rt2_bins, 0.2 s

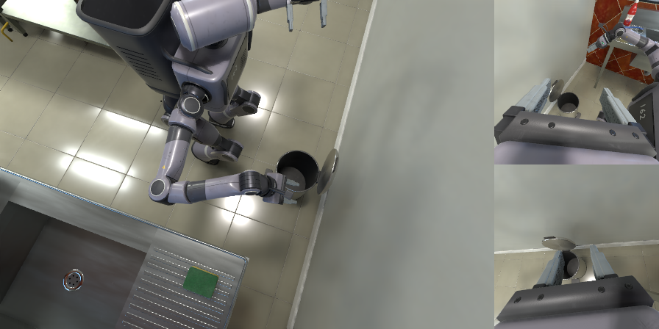R 493 -404 863, 69 22 -69, 16 -97 -16, 50. L 357 91 1078, 39 -79 -47, -92 -38 -11, 94. Camera 387 -614 1742, -8 28 -96, 94 33 1

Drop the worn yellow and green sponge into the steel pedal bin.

0 112 100 148 125 128 124 95 128 128 128 128 128 128 0
